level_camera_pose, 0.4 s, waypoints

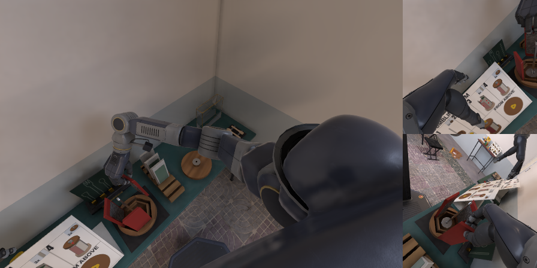R -286 631 268, 0 100 1, -46 1 -89, 5, tips 15 37 124, 23 57 126, 6 57 125, -10 43 56, -22 42 51. L -470 541 -22, 0 100 0, 57 0 -82, 96, tips 15 12 123, 21 -106 124, 4 -106 125, -13 -107 122, -28 -104 102. Base. Camera 886, 0 79 61, 100 0 0
R428658317500600501454501411005t500500500i500500500m500500500r500500500l500500500 L383635244500600500557500418096t500500500i500500500m500500500r500500500l500500500 B500500500

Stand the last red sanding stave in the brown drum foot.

R430659312500600501474501403000t501513496i499493498m500495498l500500501
